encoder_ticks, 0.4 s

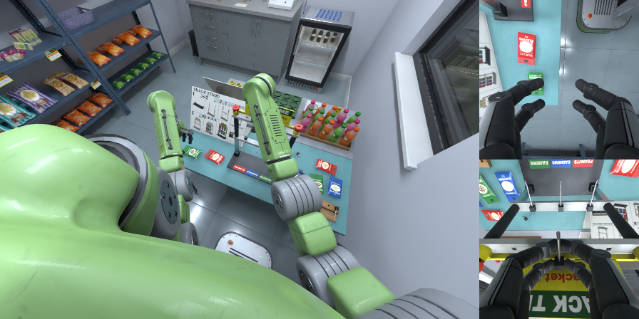R joints -40 22 60 32 20 -116 -16, 601 131 401, 45 -4 -89, 1 100 -3, 0, tips 18 -6 143, 18 4 142, -18 13 146, -18 -13 146. L joints 39 -17 82 46 55 -141 15, 405 463 288, 0 0 -100, -100 0 0, 45, tips 18 31 146, 18 -30 146, -18 -30 146, -18 30 146. Torso joints 838. Base. Camera 96 30 919, 47 20 -86, 40 -92 0
1597,2298,2735,2417,2281,727,1863,0,18,-6,143,18,4,142,-18,13,146,-18,-13,146,2496,1849,2976,2566,2670,446,2223,45,18,31,146,18,-30,146,-18,-30,146,-18,30,146,838,0,0,2048

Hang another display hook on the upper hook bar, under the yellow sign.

1594,2294,2734,2419,2278,729,1866,0,18,3,138,18,-9,135,-18,-12,133,-18,11,134,2496,1849,2976,2566,2670,445,2223,45,18,31,146,18,-30,146,-18,-30,146,-18,29,146,838,0,0,2048
